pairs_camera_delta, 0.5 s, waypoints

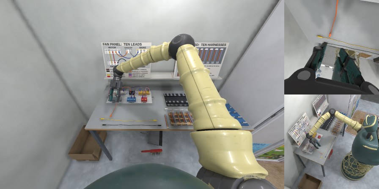R -220 38 740, -14 99 -6, 98 13 -11, 40. Base. Head -18 40. Camera 638, 0 -77 -64

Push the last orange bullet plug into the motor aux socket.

position x=-34 y=+79 z=+5 rotation rx=-20.8 ry=+0.3 rz=+3.9 | base forward=+0 left=+0 turn_left=+0.0
